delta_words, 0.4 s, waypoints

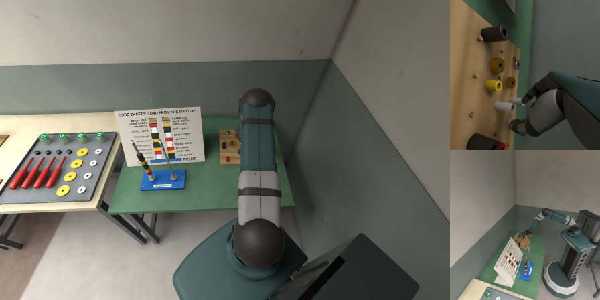R 124 852 783, 51 76 39, -61 0 79, 23, tips 15 21 125, 16 73 126, 6 44 74. Base. Head -36 52. Camera 1645, 0 78 62, 100 0 0

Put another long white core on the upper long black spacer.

R left 1 down 28 away 5 open 1t500500500i500501500m500500500 B500500500
